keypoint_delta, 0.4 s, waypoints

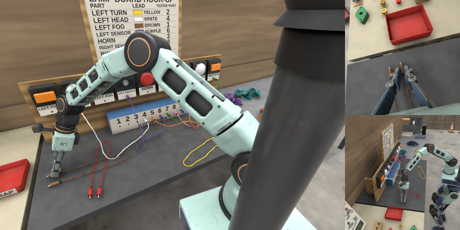R -457 523 465, -38 90 -22, -49 0 87, 13. Base. Camera 558, -1 52 86, 100 1 0

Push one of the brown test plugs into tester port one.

R531424508482500528502500509 B500500500
